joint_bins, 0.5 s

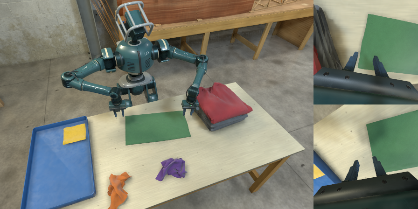R joints 98 59 -109 124 -94 77 -103, 366 -231 937, 0 0 -100, 22 98 0, 40. L joints 88 47 -99 89 -88 77 28, 504 244 919, -2 -7 -100, -23 -97 7, 45. Torso joints 419. Base. Camera 1317 -288 1938, -67 24 -70, 34 94 0

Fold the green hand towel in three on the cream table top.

128 128 128 128 128 128 128 93 117 126 124 125 119 117 131 113 128 128 128 128
